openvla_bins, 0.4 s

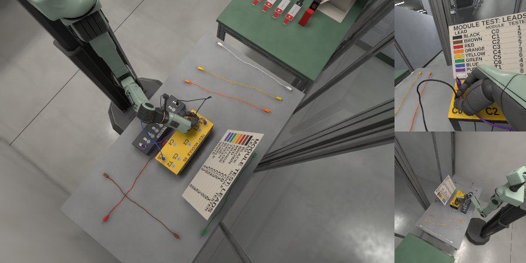R -15 -75 1211, 51 -29 81, 68 72 -17, 1, tips 18 42 148, 22 69 150, 8 54 79, -13 49 72. Base. Camera 1289, 0 -22 -98

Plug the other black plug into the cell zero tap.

120 132 111 128 128 128 32 128 122 129 127 137 128 128 128 131 128 128 131 128 128 128
